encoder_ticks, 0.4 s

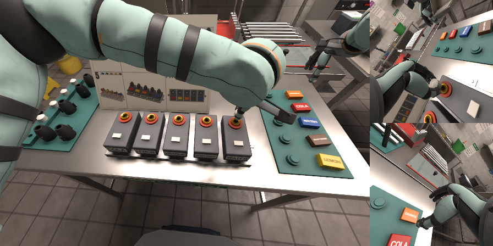R joints 99 78 -75 82 95 -76 70, 678 -372 115, 0 0 -100, 96 -27 0, 59, tips 13 3 105, 18 75 105, 4 75 105. L joints 128 31 -89 103 95 -79 106, 489 -114 109, 0 0 -100, -91 40 0, 19, tips 13 -23 105, 17 -55 106, 3 -54 105. Torso joints 132. Base. Head 5 37. Camera 225 5 407, 59 7 -80, 9 -100 -3
3179,2934,1191,2987,3131,1178,2842,59,13,3,105,18,75,105,4,75,105,3501,2401,1040,3219,3130,1150,3255,19,13,-23,105,17,-55,106,3,-54,105,132,0,0,2048,2107,2471

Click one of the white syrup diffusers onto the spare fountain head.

3179,2934,1191,2987,3131,1178,2842,59,13,3,105,18,75,105,4,75,105,3492,2398,1037,3222,3112,1157,3265,5,14,-27,104,17,-50,105,4,-54,105,132,0,0,2048,2106,2471
